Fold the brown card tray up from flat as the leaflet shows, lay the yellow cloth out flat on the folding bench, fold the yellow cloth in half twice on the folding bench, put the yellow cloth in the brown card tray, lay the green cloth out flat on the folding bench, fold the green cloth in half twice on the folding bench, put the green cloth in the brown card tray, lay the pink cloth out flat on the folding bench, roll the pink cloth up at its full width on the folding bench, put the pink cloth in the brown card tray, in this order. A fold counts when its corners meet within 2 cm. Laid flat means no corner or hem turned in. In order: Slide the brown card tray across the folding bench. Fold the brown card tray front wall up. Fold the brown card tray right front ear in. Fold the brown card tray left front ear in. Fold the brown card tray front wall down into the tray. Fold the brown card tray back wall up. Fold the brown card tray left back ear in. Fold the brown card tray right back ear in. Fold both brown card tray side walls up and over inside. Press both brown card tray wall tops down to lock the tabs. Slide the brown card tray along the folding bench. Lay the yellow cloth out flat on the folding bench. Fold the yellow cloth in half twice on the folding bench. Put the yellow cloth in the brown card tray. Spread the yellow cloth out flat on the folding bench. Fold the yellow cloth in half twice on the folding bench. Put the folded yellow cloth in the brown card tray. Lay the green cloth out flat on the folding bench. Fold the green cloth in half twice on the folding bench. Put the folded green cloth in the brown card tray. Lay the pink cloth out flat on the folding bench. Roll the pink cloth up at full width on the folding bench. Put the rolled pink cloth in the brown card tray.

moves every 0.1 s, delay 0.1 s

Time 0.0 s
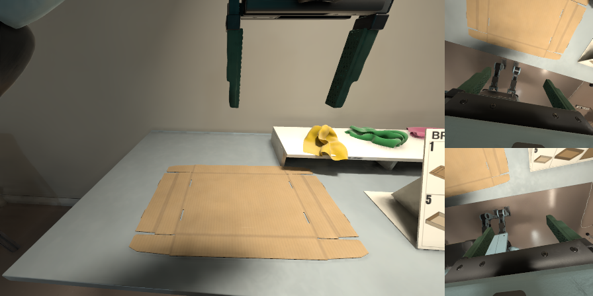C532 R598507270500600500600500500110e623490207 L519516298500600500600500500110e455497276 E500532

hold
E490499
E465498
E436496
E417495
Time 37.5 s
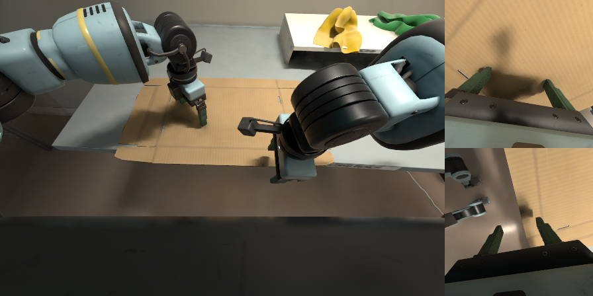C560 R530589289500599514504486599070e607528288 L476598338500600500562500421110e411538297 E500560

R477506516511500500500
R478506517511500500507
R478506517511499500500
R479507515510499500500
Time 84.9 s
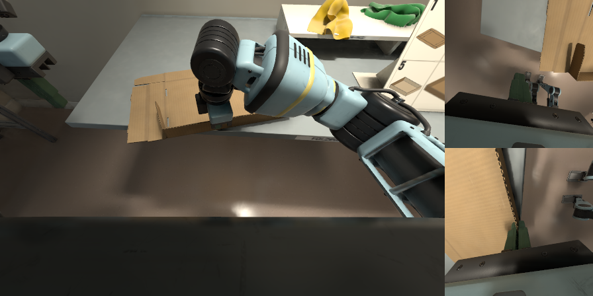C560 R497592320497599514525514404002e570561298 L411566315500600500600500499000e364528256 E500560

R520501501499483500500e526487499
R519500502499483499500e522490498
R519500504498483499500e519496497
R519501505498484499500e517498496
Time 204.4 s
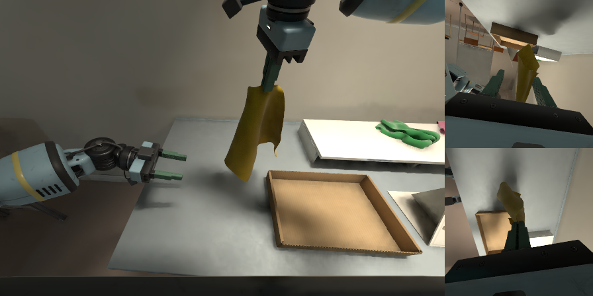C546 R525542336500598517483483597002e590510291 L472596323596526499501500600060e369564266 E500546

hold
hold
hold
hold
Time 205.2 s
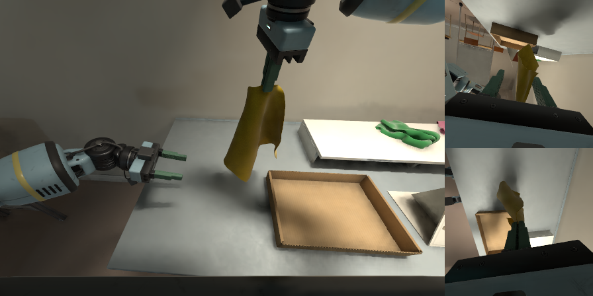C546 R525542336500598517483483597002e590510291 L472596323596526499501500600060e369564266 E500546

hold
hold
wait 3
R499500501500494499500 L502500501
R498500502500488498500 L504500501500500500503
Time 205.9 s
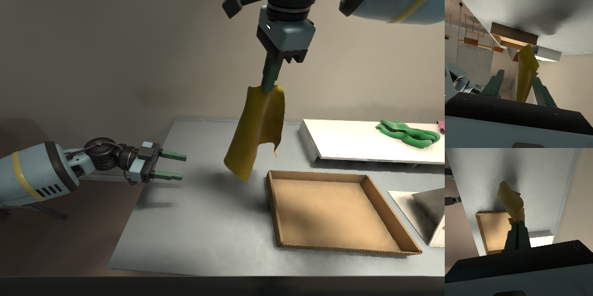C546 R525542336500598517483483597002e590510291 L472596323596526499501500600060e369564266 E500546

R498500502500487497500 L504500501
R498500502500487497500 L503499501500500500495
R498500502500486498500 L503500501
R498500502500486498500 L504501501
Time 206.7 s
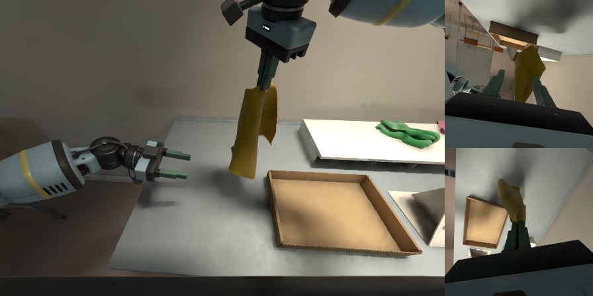C546 R523541338500599517446486583002e587512293 L475596324596526499501500600058e371565269 E500546

R497500502500487498500 L504500501
R497500502500487498500 L503500501500500500496
R498500503500486498500e497498500 L503500501
R498500503500486498500 L504500501
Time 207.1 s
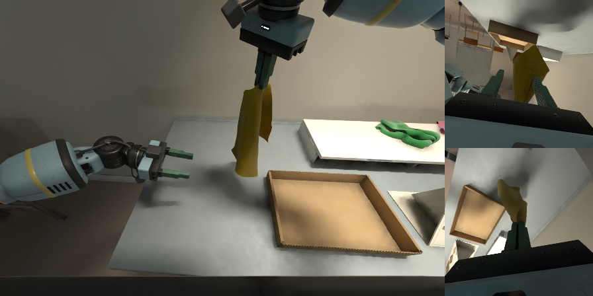C546 R522541339500599517430488570002e586513294 L477596324596526499501500600059e372565270 E500546

R498500502500487498500 L504499501
R498499502501487497500 L504498501
R498500502500487497500 L504500501
R498500502500487498500 L504500501
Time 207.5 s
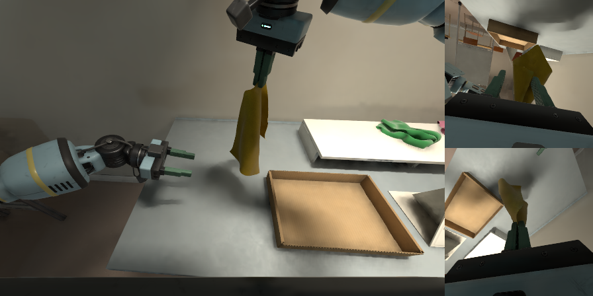C546 R521541340500599517416491554002e584512294 L478595324596526499501500600055e373565270 E500546

R498500502500487498500 L503500501500500500503
R498500502500486498500 L504500501
R498500502500487498500 L504500501500500500495
R498500502500487497500 L503500501500500500494
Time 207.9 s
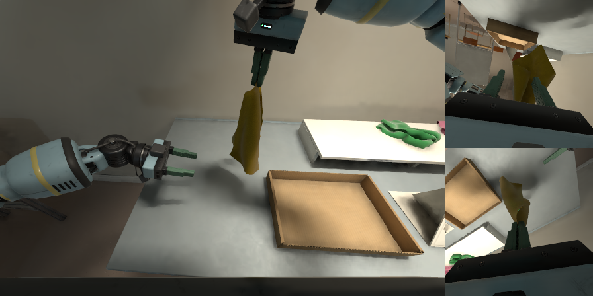C546 R520541341500599517407494536002e583513295 L480595325596526499501500600058e374566272 E500546

R498500503500486497500 L503500501
R497500503500487498500e497498500 L504500501
R497500502500487498500 L504500501
R498500502501486498500 L504500501
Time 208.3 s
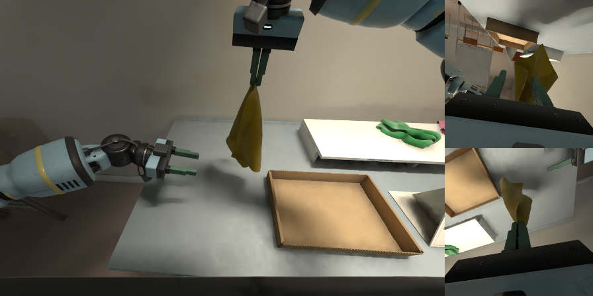C546 R519541342500599517401497516002e581513296 L482596326596526499501500600052e375566273 E500546

R498502502500487498500 L503501501500500500503
R498499502500487498500 L503499501
R498499502500487497500 L504499501500500500495
R498500502500488497500 L504500501
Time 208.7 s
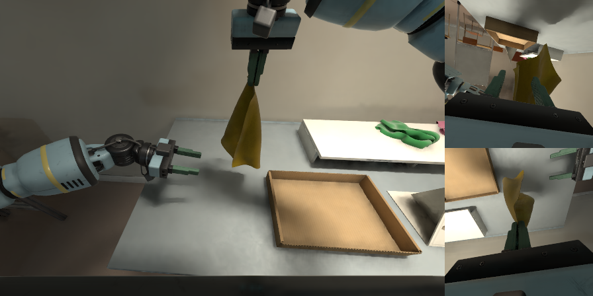C546 R518542343500599517400501495002e580514296 L483596326596526499501500600055e376566274 E500546

R499500501500492499500
hold
R500500500
hold
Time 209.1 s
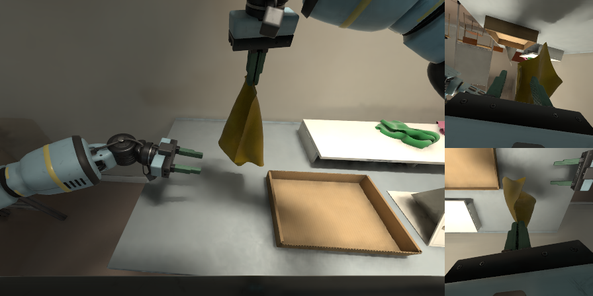C546 R518542344500599517401503483002e580515297 L484596327596526499501500600050e376567275 E500546

L500500500
hold
hold
hold
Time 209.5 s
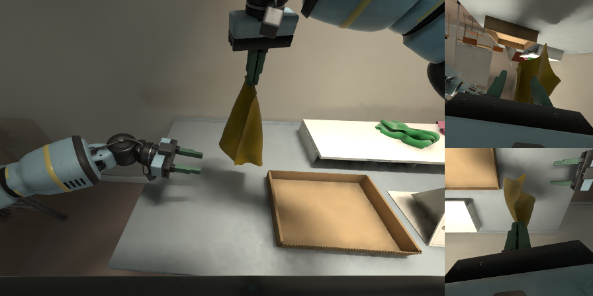C546 R518542344500599517401503484002e579515297 L484596327596526499501500600050e376567275 E500546

hold
hold
hold
hold
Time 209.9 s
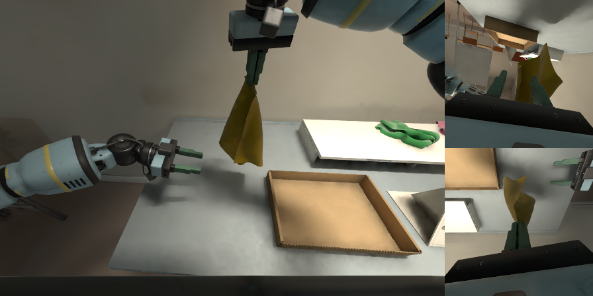C546 R518542344500599517401503484002e579515297 L484596327596526499501500600050e376567275 E500546

hold
hold
hold
hold
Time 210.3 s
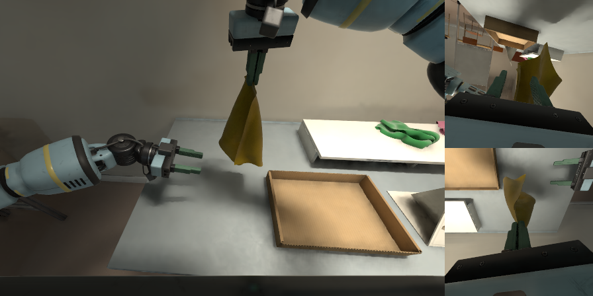C546 R518542344500599517401503484002e579515297 L484596327596526499501500600050e376567275 E500546

hold
hold
hold
hold
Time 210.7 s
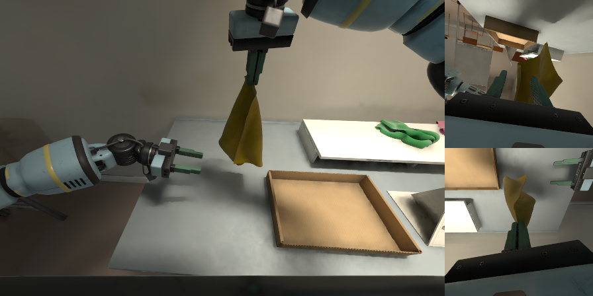C546 R518542344500599517401503484002e579515297 L484596327596526499501500600050e376567275 E500546

hold
hold
hold
hold
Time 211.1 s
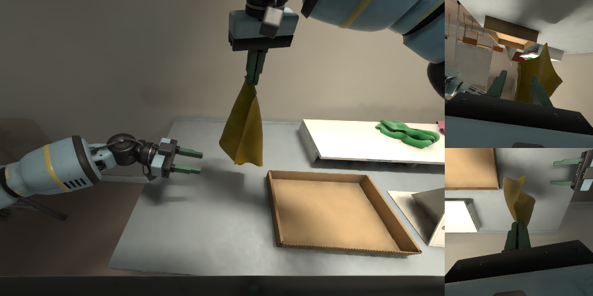C546 R518542344500599517401503484002e579515297 L484596327596526499501500600050e376567275 E500546

hold
hold
hold
hold
L514498500500500498503
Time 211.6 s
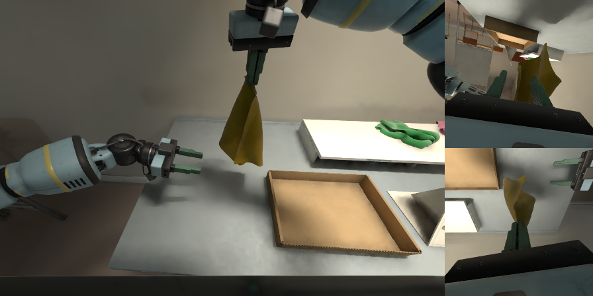C546 R518542344500599517401503484002e579515297 L484596327596526499501500600050e376567275 E500546

L528496501500500497496
L533495501500500496500
L533494501500500496496
L533494501500500496500e519505516
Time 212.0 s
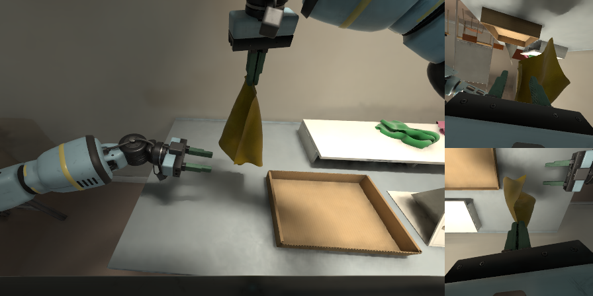C546 R518542344500599517401503484002e579515297 L494594327597522499501500600046e381569279 E500546

L531495501500499497500
L525498501500499498500
L518500501
L514502500
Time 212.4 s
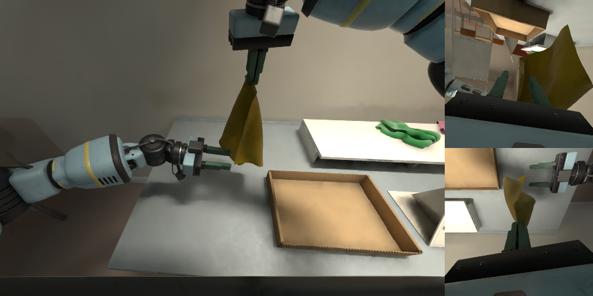C546 R518541344500599517401503484002e579514297 L507592327598518499501500600044e390571285 E500546

L514502499
L515502500
L514501501
L508500500
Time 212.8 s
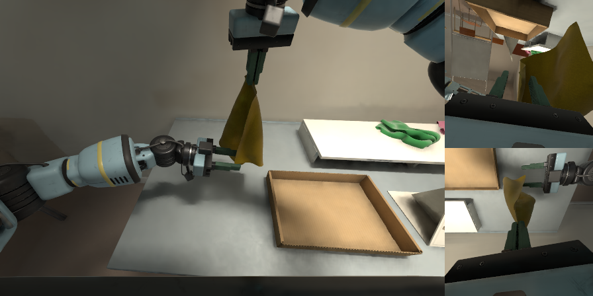C546 R518541344500599517401503484002e579514297 L514593327598518500500500600044e394572288 E500546

L502500500
hold
L500500500500500500489
hold
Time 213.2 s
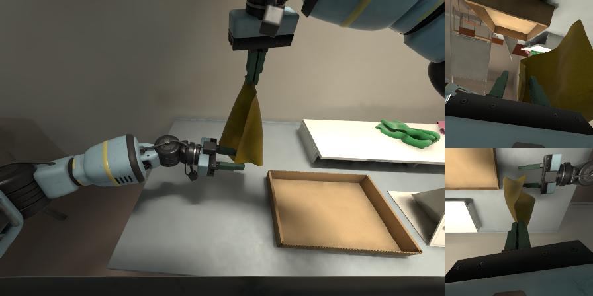C546 R518541344500599517401503484002e579514297 L516593327598518500500500600044e396572289 E500546

hold
hold
L500499500500500500489
hold
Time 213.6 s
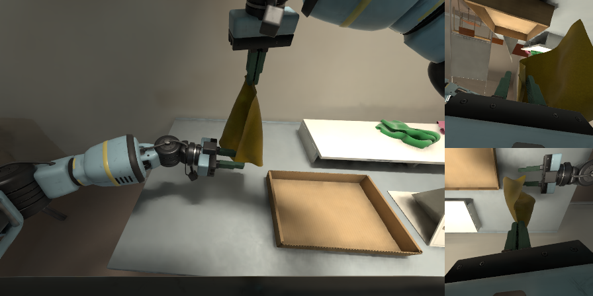C546 R518541344500599517401503484002e579514297 L516593327598518500500500600026e396572289 E500546

L500500500
L500500500500500500489
hold
L500500500500500500495
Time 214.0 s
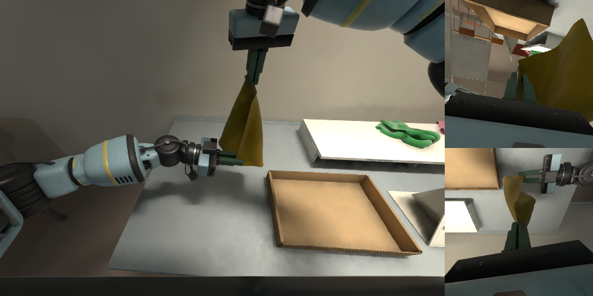C546 R518541344500599517401503484002e579514297 L516593327598518500500500600011e396572289 E500546

L500500500500500500495
hold
hold
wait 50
R502498502500505502500 L492497503501500505500
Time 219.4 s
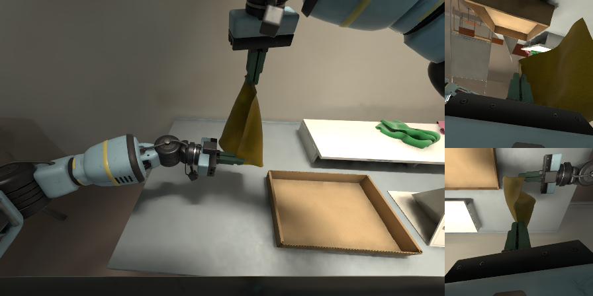C546 R518541344500599517401503484002e579514297 L516593327598518500500500600002e396572289 E500546

R504496505500510504500 L484493505502499510500
R504496505499512505500e504497498 L481490506503498511500e492477501
R504498505499512505500 L481491506503498511500e490459501
R504498505500512505500 L481492506502498511500
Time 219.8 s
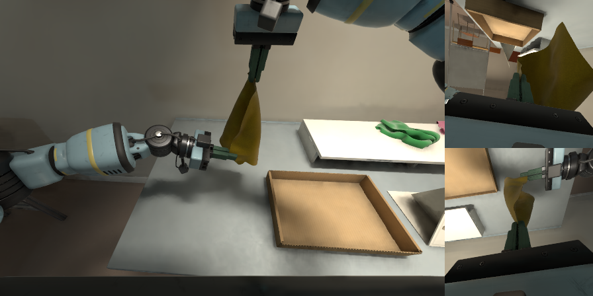C546 R519540345497599516400497498002e580514296 L510590329595531502499497600002e392564289 E500546

R504498505500512505500 L482490508502498511500
R504499505500512505500 L482492507502498512500
R503499504499512505500 L482490508503498512500
R503501504499512505500 L483491508503498512500
